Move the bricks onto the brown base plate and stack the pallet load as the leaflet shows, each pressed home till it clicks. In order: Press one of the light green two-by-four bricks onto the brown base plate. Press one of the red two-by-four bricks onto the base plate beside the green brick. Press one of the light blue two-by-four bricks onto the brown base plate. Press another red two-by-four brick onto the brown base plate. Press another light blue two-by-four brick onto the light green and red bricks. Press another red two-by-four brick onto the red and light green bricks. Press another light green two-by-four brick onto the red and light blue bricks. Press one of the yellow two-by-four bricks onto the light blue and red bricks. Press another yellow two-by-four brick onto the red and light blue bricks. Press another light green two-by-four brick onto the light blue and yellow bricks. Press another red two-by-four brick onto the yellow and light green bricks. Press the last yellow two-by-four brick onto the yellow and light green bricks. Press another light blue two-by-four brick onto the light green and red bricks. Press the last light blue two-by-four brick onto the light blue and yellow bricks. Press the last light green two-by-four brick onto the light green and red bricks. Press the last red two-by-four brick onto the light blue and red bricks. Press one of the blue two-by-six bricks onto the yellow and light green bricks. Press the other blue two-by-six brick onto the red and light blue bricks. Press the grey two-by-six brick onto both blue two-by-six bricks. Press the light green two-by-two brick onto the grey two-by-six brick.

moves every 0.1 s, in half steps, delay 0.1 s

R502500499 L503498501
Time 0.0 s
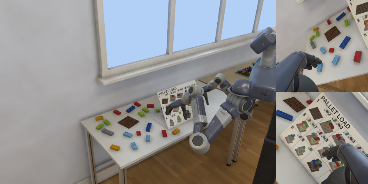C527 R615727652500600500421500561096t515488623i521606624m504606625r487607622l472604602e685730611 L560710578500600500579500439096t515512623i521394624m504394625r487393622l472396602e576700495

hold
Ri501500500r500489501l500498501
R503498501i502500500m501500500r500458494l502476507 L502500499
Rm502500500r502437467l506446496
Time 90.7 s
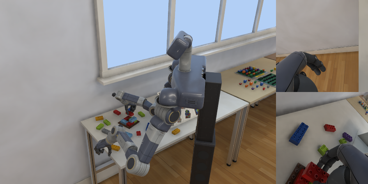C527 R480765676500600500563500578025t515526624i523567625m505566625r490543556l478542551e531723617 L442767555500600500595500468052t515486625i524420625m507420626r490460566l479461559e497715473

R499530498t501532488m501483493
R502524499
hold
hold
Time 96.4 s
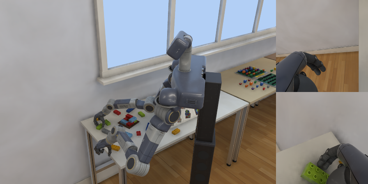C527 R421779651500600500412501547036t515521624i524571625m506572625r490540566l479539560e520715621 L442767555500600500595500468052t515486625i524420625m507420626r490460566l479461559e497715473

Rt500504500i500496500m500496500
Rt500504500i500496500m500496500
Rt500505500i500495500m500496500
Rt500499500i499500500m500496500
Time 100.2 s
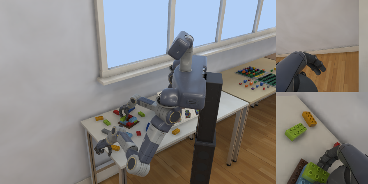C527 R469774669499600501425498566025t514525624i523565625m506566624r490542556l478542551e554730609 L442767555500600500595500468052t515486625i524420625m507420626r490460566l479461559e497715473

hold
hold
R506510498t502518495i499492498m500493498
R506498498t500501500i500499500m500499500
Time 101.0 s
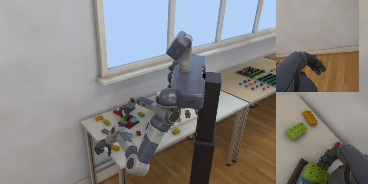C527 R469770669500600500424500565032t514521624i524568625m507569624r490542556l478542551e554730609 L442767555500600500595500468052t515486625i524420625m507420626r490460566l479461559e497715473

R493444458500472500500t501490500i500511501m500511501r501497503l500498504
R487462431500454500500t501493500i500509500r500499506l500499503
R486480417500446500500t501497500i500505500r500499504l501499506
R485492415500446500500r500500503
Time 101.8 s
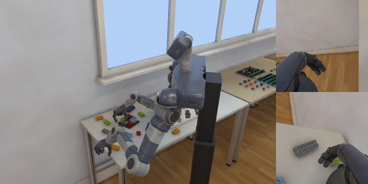C527 R463762636500600501400500497052t515513625i524580625m507580625r490540564l479539559e556730607 L442767555500600500595500468052t515486625i524420625m507420626r490460566l479461559e497715473

R485512415498446501500r500500502
R485512415498446501500
R485512415500444500500
R487514414500444500500e475494523
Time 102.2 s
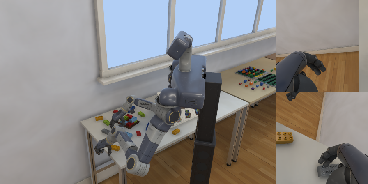C527 R459765617500600501410500456052t515513625i524580625m507580625r490540566l479539560e553730609 L442767555500600500595500468052t515486625i524420625m507420626r490460566l479461559e497715473

R485512415498446501500
R486512419498446501500
R486514417498446501500
R486514419500448500500
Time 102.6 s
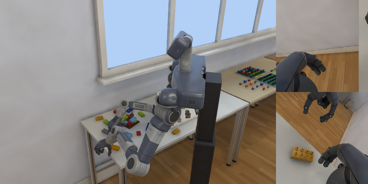C527 R456768599500600500436500423052t515513625i524580625m507580625r490540566l479539560e545728614 L442767555500600500595500468052t515486625i524420625m507420626r490460566l479461559e497715473

R490514432500456500500
R493512452498468501500
R498506476498484501500
hold
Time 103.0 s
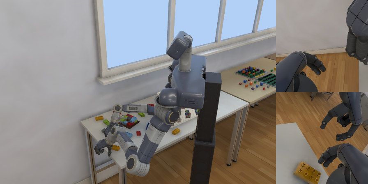C527 R454771588500600500458500409052t515513625i524580625m507580625r490540566l479539560e538725616 L442767555500600500595500468052t515486625i524420625m507420626r490460566l479461559e497715473

hold
hold
hold
R501516498t500504500i500496500m500496500
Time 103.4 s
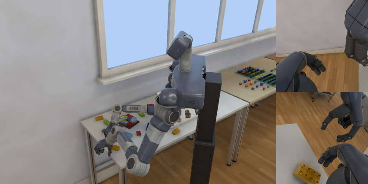C527 R454771588500600500458500409052t515513625i524580625m507580625r490540566l479539560e538726616 L442767555500600500595500468052t515486625i524420625m507420626r490460566l479461559e497715473

R501532498t500505500i500495500m500495500
R502536499t500505500i500495500m500495500
R500528500t500504500i500495500m500495500
R502514499t500504500i500495500m500495500
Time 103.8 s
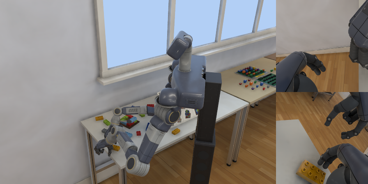C527 R454778587500600500457500410042t515518625i524575625m507575625r490540566l479539560e538726615 L442767555500600500595500468052t515486625i524420625m507420626r490460566l479461559e497715473

R502504499t500504500i500495500m500495500
Rt500505500i500495500m500495500
Rt500505500i500495500m500495500
Rt499505500i500495500m500495500
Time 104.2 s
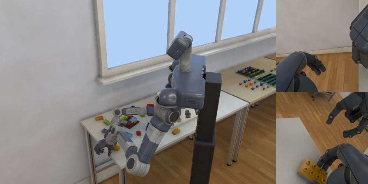C527 R454779587500600500457500410031t516523625i524568625m507568625r490540566l479539560e538726615 L442767555500600500595500468052t515486625i524420625m507420626r490460566l479461559e497715473

Rt500501500i500499500m499500500
Rt501514497i499495499m499495498r500500499l500500499
Rt502526491i498489496m499489495r500500497l500500497
R504496505t503534486i498484494m500484493l501500497
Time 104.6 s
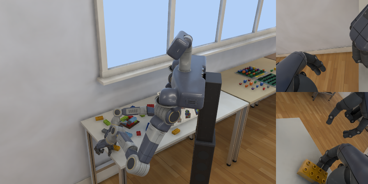C527 R454779587500600500457500410027t515525625i524567626m506567625r490540565l479539559e538726615 L442767555500600500595500468052t515486625i524420625m507420626r490460566l479461559e497715473

R509482526500502500500t503532487i498483494r500500497l501501497
R517468553500506500500t503532488i498482494m499483493r500500497l501501497
R524468581500508500500r500500497
R529474600500510500500r500500497l500500498
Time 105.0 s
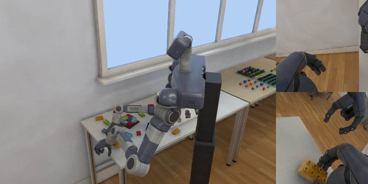C527 R457774598500600500454500411025t515526624i523567625m506567625r490540561l479540555e541727616 L442767555500600500595500468052t515486625i524420625m507420626r490460566l479461559e497715473

R531478608500510500500
R531478608500510500500r500501497l500500498
R531478608500510500500
R530478608502512499500
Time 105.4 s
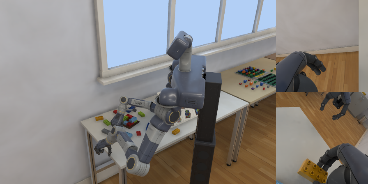C527 R463769622499600499447499415025t515526624i523567625m506566625r490541558l479540552e545727619 L442767555500600500595500468052t515486625i524420625m507420626r490460566l479461559e497715473

R530478608501512498500r499501499l500501499
R531480608499510498500
R531486608500510500500
R530494602502510499500r500502499l500501499
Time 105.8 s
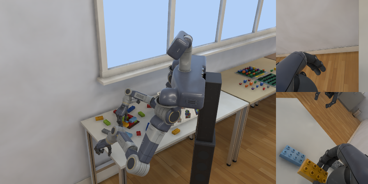C527 R470765646500600499440499420025t515526624i523567625m506566625r490541557l478541552e544724626 L442767555500600500595500468052t515486625i524420625m507420626r490460566l479461559e497715473

R523510577502508499500
R516522550
R508522523500502500500
R504514505
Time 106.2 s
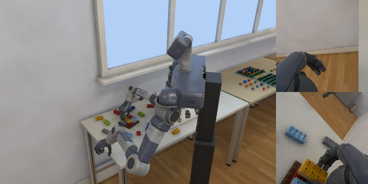C527 R473769659500600499437499423025t515526624i523567625m506566625r490543556l478542551e543722631 L442767555500600500595500468052t515486625i524420625m507420626r490460566l479461559e497715473

R502506499
R501502498502500499500
hold
hold
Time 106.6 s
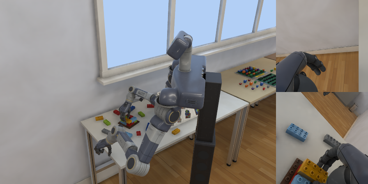C527 R473770659500600500437500423025t515526624i523567625m506566625r490543556l478542551e543722631 L442767555500600500595500468052t515486625i524420625m507420626r490460566l479461559e497715473

R502504501500498500500
R501510504500496500500
R501510504
R502510499
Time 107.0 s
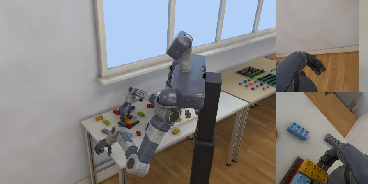C527 R473772660500600500438500422025t515526624i523567625m506566625r490543556l478542551e542722632 L442767555500600500595500468052t515486625i524420625m507420626r490460566l479461559e497715473

hold
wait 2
R501502498t502525492i499487496m500488495
R501500498t500509498i500495499m500496499
R501498498t500499500i500501500m500501500
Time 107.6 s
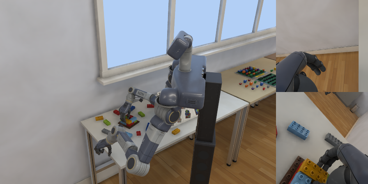C527 R473772660500600500438500422026t515526624i524567625m506566625r490543556l478542551e542722632 L442767555500600500595500468052t515486625i524420625m507420626r490460566l479461559e497715473

R504494499t500498500i499502500m500502500
R504478499t500498500i499503500m500503500
R501464498t500497500i500504500m500504500
R499468490t500489500i500512500m500511500r500498504l500499504
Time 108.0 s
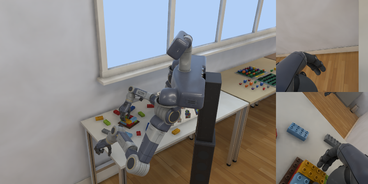C527 R473768660500600500438500422033t515522624i523570625m506570625r490543556l478542551e543722632 L442767555500600500595500468052t515486625i524420625m507420626r490460566l479461559e497715473

R497482482t500490500i500510500r500499503l500499503
R491496467t500494500i500506500r500498506l501498506
R489502459r500500504l501500503e507508488
R492510469m500501500r500500504l500500503
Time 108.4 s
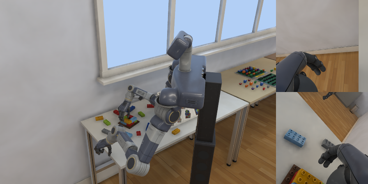C527 R471766653500600500438500422052t515513624i523580625m506580625r490541562l479540556e543723629 L442767555500600500595500468052t515486625i524420625m507420626r490460566l479461559e497715473

R496514485r500500502l500500502
R500520494r500500502
R501526498r500500502
R503534497l501500501
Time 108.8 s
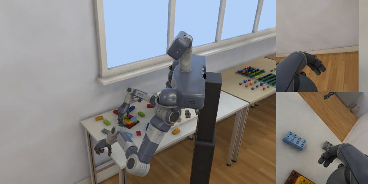C527 R471768652500600501438500422053t515512624i523580625m506580625r490541564l478540558e544723629 L442767555500600500595500468052t515486625i524420625m507420626r490460566l479461559e497715473

R504540499r500499501
R504540501t499502500l500499501
Rt499503501
hold
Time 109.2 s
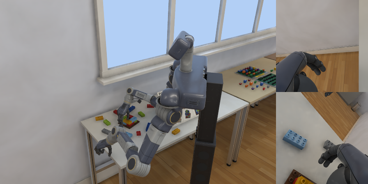C527 R470769651501600504437503422054t516511623i523580625m506580625r490540566l478539560e544723629 L443767555500600500595500468052t515486625i524420625m507420626r490460566l479461559e497715473

Rt499504501
Rt498504502
Re495502491
Rt498504502e489504484
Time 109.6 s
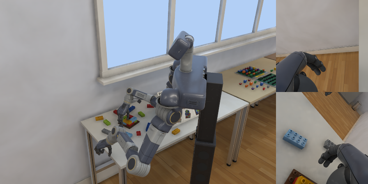C527 R470769652501600504437504422053t516512624i523580625m506580625r490540566l478539560e544723629 L443767555500600500595500468052t515486625i524420625m507420626r490460566l479461559e497715473

Rt498504501e487504483
Re487502483
R504538501e487502483 L497500503
R504518501t497505500e494502493 L493496473500484500500
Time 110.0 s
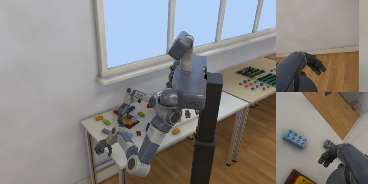C527 R470769652501600504437504422053t516512625i523580625m506580625r490540566l478539560e540724624 L442767554500600500595500468052t515486625i524420625m507420626r490460566l479461559e497715473

R508490498e502500501 L485490436500464500500
R521474484 L481486408499450498500
R541466460t500501500 L483484391499444498500e546510479
R563474435t502497499 L484482380500442500500e541508483
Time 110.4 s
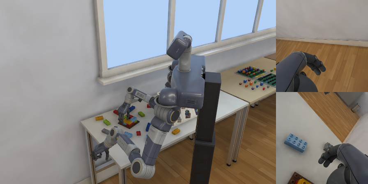C527 R474765648500600500438501422048t513517625i523580625m506580625r490540566l478539560e544726621 L438765536501600501600499502052t515486625i524420625m507420626r490460566l479461559e506718468

R576486423 L484482380498440501500e534506489
R575496424 L482484382498440501500e523504494
R566500432t500499500 L479486385498440499500e515504496
R558502441 L480488398498446499500e506502498
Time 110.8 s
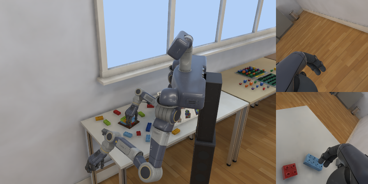C527 R490763631499600500438500422051t515514624i523580625m506580625r490540566l478539560e558731605 L434761510500600501589500546052t515486625i524420625m507420626r490460566l479461559e513719466

R552504446 L485490415498456499500e501498496
R550504449 L492492446498474501500
R549504451 L499496480500490500500
R549504453
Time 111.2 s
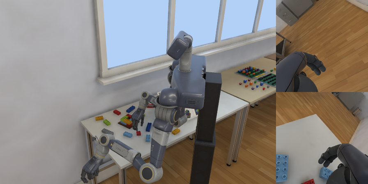C527 R501764620500600500438500422052t515514624i523580625m506580625r490540566l478539560e569730594 L431759498501600501577499564052t515486625i524420625m507420626r490460566l479461559e513719465

R548504454
R547504452
R547504452
R549504451
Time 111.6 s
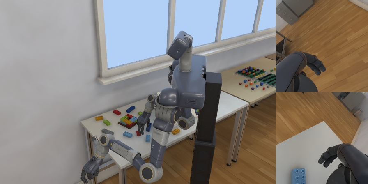C527 R511764609500600500438500422052t515514624i523580625m506580625r490540566l478539560e580726582 L431759498501600500577499564052t515486625i524420625m507420626r490460566l479461559e513719465

R549504451e560468461
R547504452e570464475
R548504454e577458485
R549502453e571452481
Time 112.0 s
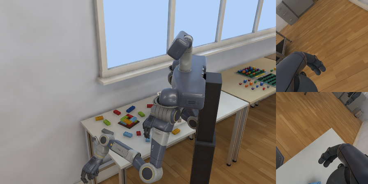C527 R522765598500600500438500422052t515514624i523580625m506580625r490540566l478539560e595717576 L431759498501600500577499564052t515486625i524420625m507420626r490460566l479461559e513719465

R548502454
R531502469
R511502489
hold
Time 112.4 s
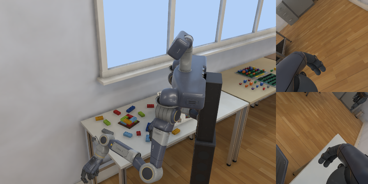C527 R528766591500600500438500422052t515514624i523580625m506580625r490540566l478539560e604710572 L432759498501600500577499564052t515486625i524420625m507420626r490460566l479461559e513719465

R502500501
hold
hold
hold
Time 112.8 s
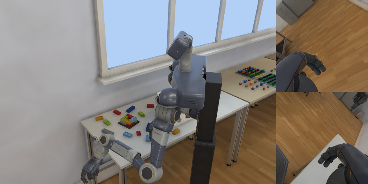C527 R528766592500600500438500422052t515514624i523580625m506580625r490540566l478539560e604710572 L431759498501600500577499564052t515486625i524420625m507420626r490460566l479461559e513719465

R502502501 L503498503
hold
hold
hold
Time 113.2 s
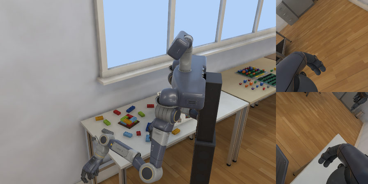C527 R528766592500600500438500422052t515514624i523580625m506580625r490540566l478539560e604710572 L431759498501600500577499564052t515486625i524420625m507420626r490460566l479461559e513719466

B499499498
B494493489
B486484474
B478475460
B472467448
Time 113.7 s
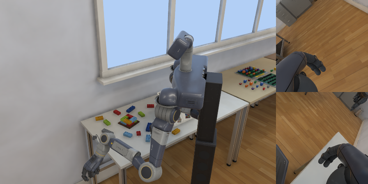C527 R535766596500600500434501425052t515514624i523580625m506580625r490540566l478539560e613710573 L433760508501600501580499560052t515486625i524420625m507420626r490460566l479461559e514719474

B466461439
B462458432
B461458429
B462458430
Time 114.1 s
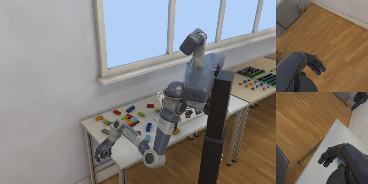C527 R567766614500600500420500439052t515514624i523580625m506580625r490540566l478539560e638710576 L450759548501600500590499543052t515486625i524420625m507420626r490460566l479461559e522719499

B464460434
B467464441
B473471452
B481478465
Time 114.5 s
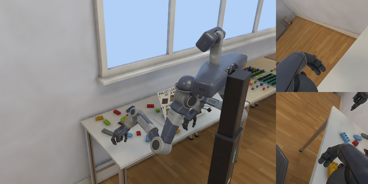C527 R597766624500600500411500454052t515514624i523580625m506580625r490540566l478539560e656710574 L470759579501600500596499527052t515486625i524420625m507420626r490460566l479461559e530719515

B489487478
L493504496500500500500 B497496490
B506505490
B514513479
